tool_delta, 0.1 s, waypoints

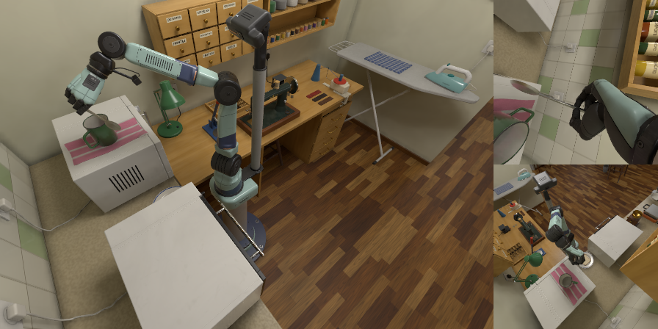R -556 462 631, -75 66 3, 2 7 -100, 0, tips 17 40 104, 19 53 106, 6 45 62, -10 43 56, -22 41 51. Camera 711, 0 77 64, 100 0 0

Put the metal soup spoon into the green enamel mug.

R469454530510488516500t502513494i504484488m500499501r500500500l501499501
